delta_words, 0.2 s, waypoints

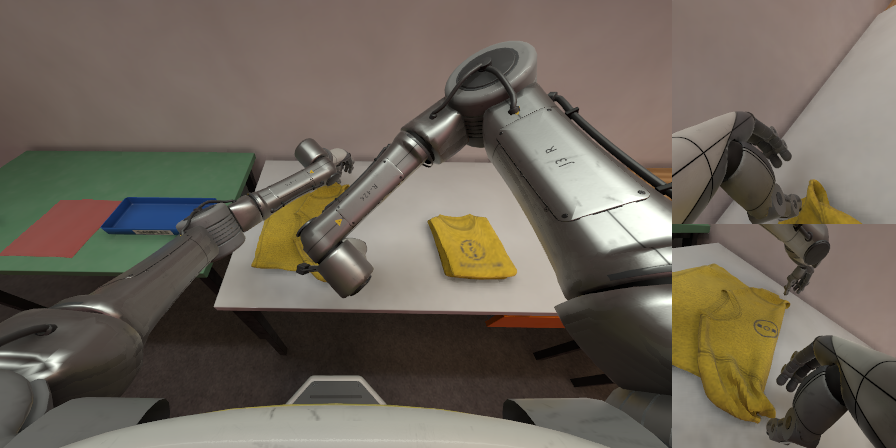R 28 558 306, 0 100 2, 23 -2 97, 43, tips 14 21 134, 25 80 136, 7 80 135, -11 81 131. L 30 557 703, 15 97 22, -55 26 -80, 43, tips 14 -21 134, 25 -80 135, 7 -80 135, -11 -81 131. Base. Head 0 50. Camera 1450, 0 77 64, 100 0 0

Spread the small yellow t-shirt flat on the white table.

R left 4 up 5 away 2 ccw 1 open 1t500500500i500500500m500500500r500500500 L left 7 up 5 near 1 tipaway 0 open 1t500500500i500500500m500500500r500500500 B500500500
